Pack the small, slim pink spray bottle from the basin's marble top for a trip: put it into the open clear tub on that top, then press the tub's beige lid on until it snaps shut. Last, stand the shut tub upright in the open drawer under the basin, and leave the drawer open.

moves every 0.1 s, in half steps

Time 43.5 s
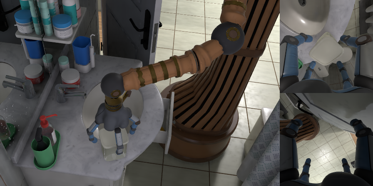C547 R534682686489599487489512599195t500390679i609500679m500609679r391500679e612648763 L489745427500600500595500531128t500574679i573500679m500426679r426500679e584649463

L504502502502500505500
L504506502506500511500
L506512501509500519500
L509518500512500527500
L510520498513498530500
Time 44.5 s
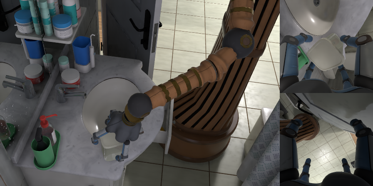C547 R534682686489599487489512599195t500390679i609500679m500609679r391500679e612648763 L490752426469594515591524534128t500574679i573500679m500426679r426500679e597659470

hold
Lt500497500i497500500m500503500r503500500
Lt500492500i492500500m500508500r508500500
Lt500488500i488500500m500512500r512500500
Lt500488500i488500500m500512500r512500500
Lt500488500i488500500m500512500r512500500
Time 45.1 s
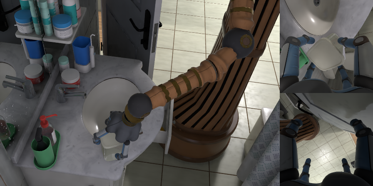C547 R534682686489599487489512599195t500390679i609500679m500609679r391500679e612648763 L490752426469594515591524534107t500562679i563500679m500436679r437500679e597659470

Lt500488500i488500500m500499500r512500500
Lt500501500i488500500r512500500
Li501500500r512500500
Lt500497499i498500499m500502499r501500499
Lt500489498i491500497m500509498r507500497
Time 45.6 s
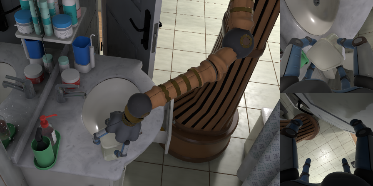C547 R534682686489599487489512599195t500390679i609500679m500609679r391500679e612648763 L490752426470594515591524534106t500560679i556500680m500434679r449500680e597659470

Lt500485497i482500495m500516497r513500495
Lt500484496i479500494m500520496r519500494
Lm500517497
Li482501495
Lr518501495
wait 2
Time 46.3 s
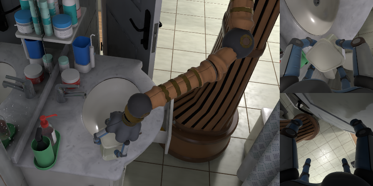C547 R534682686489599487489512599195t500390679i609500679m500609679r391500679e612648763 L490752426469594515591524534097t500555679i552500678m500439678r450499678e597659470

L505482509e509506504
L510466517
L518458528500498500500
L527458542500494500500
L537476564500486500500
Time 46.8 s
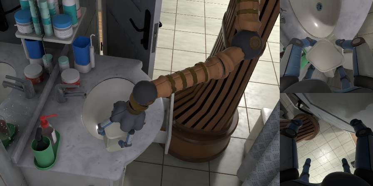C547 R534682686490599487489512599195t500390679i609500679m500609679r391500679e612648763 L494744434469594513589524538097t500555679i552500678m500439678r450499678e606662472

L546494581502480501500
L548502591502478501500r518502495
L550502591501476498500
L548502591503476499500e564530563
L547504588503478499500e566516553
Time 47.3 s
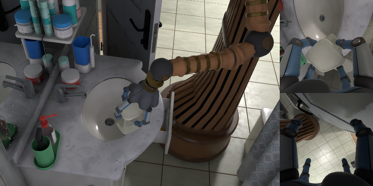C547 R534682686490599487489512599195t500390679i609500679m500609679r391500679e611648763 L507744458466594505578525557097t500555679i552500678m500439678r450500678e626674492

L551506588503478499500e565510550
L552506590503476499500e563510556
L552504590503476499500e558510562
L550504591503478499500e556506561
L550504591503478499500e555498554
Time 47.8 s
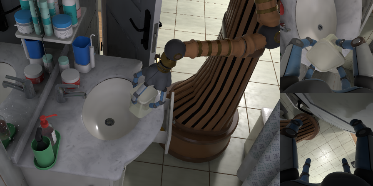C547 R534682686490599487489512599195t500390679i609500679m500609679r391500679e611648763 L520745483465594497563526573097t500555679i552500678m500439678r450500678e644677509

L552506590502476496500e555494548
L552506590502476496500e552490547
L552506590503478499500e550488546
L552506590503478499500e550486546
L550506590503476499500e545486546
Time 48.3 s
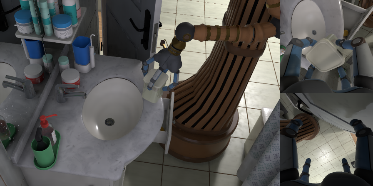C547 R534682686490599487489512599195t500390679i609500679m500609679r391500679e611648763 L534746508467594489544525586097t500555679i552500678m500439678r450500678e660674523

L550504590503476499500i482502496m500515498r518503495e540484548
L550504590503478499500e538484549
L549504589501478498500e536484548
L551506588501476498500e532484551
L548514586503474499500e530486557
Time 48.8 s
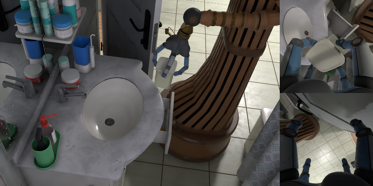C547 R534682686489599487489512599195t500390679i609500679m500609679r391500679e611648763 L547748530470594483525525594097t500555679i552500679m499439678r449500678e671669537

L545528583502474501500e523488558
L534552567500480500500e512494547
L524576545499488502500e502500531
L510590522e490510518
L501596503501500503500e480518506
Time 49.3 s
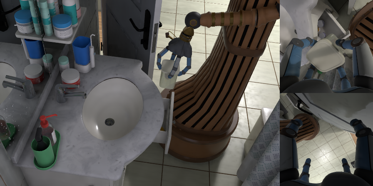C547 R534682687489599487489512599195t500390679i609500679m500609679r391500679e611648763 L554764546472593477509526596097t500555679i552500679m499439678r449500678e673669549

L494594493500500504500e475520502
L493586491498500504500e473520501
L495564491
L498542495499502502500
L500520496
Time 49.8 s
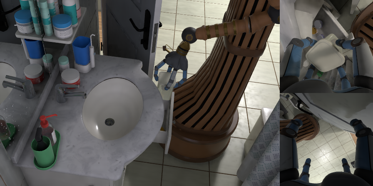C547 R534682686489599487489512599195t500390679i609500679m500609679r391500679e611648763 L552786545469592476508528596097t500555679i552500679m499439678r449500678e666674550

hold
Lt499485496i483502496m501514498
hold
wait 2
L501500498
L502502496
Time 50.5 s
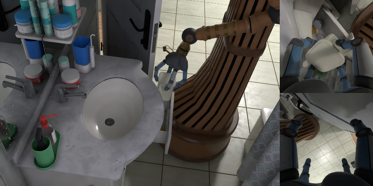C547 R534682686489599487489512599195t500390679i609500679m500609679r391500679e611648763 L552786545469592476508528596097t500555679i552500679m500439678r450500678e666674550

hold
hold
hold
L496514494499500502500
L491532490498500504500
L486552487496500505500
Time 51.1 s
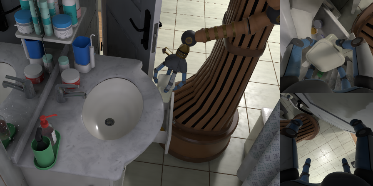C547 R534682686489599487489512599195t500390679i609500679m500609679r391500679e611648763 L551790543468591475508529595097t500555679i552500679m500439678r450500678e664675551

L480566485495500507500
L479570484495500507500e458526506
L479568484497500507500e455526502
L478560481501500503500
L476552479503500497500
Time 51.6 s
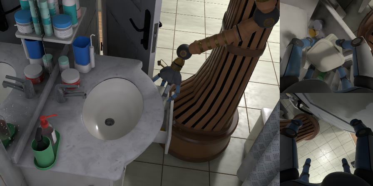C547 R534682686489599487489512599195t500390679i609500679m500609679r391500679e611648763 L545809539464589472506533594097t500555679i552500679m500439678r450500678e652683552

L476550479505500493500
L476548479506500492500
L478544481508500492500i483503495r518503495
L483542484508500492500
L489542486506500492500
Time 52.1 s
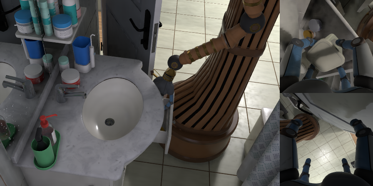C547 R534682686489599487489512599195t500390679i609500679m500609679r391500679e612648763 L538823534470592477508527596097t500555679i552500679m500439678r450500678e638689550

L490540489506500492500
L490534489507500494500
L492528494507500494500
L497524497i484502496m500513498r515503496
L502522496
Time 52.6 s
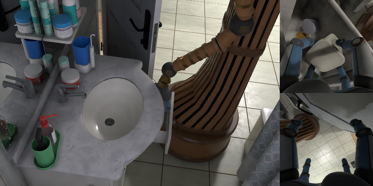C547 R534682686489599487489512599195t500390679i609500679m500609679r391500679e612648763 L536832533475595481510522597097t500555679i552501679m500439678r450500678e627692549

L503518497r517503496
L503514499
L503508499m500513498r516504496
hold
Lt499485496r517504495
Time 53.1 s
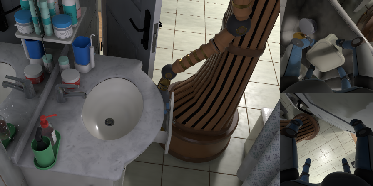C547 R534682686489599487489512599195t500390679i609500679m500609679r391500679e612648763 L536835532475595481510522597097t500555679i553500679m500439678r450500679e624693549

hold
L503504499t499489497i488502497m499510498r513503496
Lt500496499i496501499m500504499r505501499
Lt500501500i501500500m500499500r499500500
Lt500502500r499500500
Lt500502500i501500500m500499500r498501500
Lt500502500i502500500m500499500r497501500
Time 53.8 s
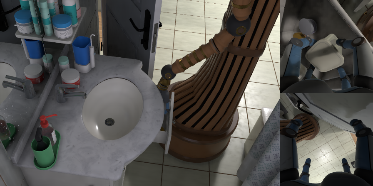C547 R534682686489599487489512599195t500390679i609500679m500609679r391500679e612648763 L536836532476595481510522597102t500558679i555500679m500436679r448499679e624693549

Lt500505500i507500500m500495500r492501500
Lt500510500i513500500m500488500r481501500
Li511500500m500487500r479501500
Lm500494500r479501499
Lm500501500r481501499
